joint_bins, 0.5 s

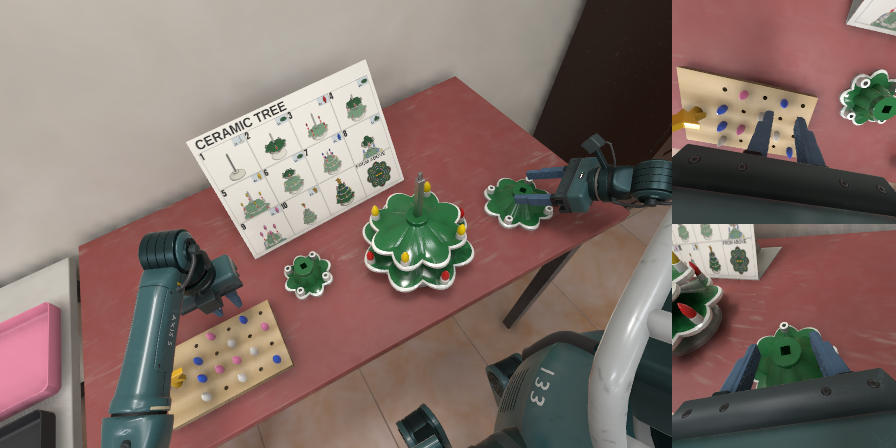R joints 99 95 -112 134 -120 25 24, 436 -275 866, 73 42 -53, 50 -87 0, 65. L joints 106 63 -98 87 -83 97 24, 484 392 906, 0 0 -100, -1 -100 0, 28. Torso joints 258. Base. Camera 128 231 1518, 56 -13 -82, -43 -89 -15

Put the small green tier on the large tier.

124 123 123 125 112 123 141 151 128 128 128 128 128 128 128 65 128 128 128 128
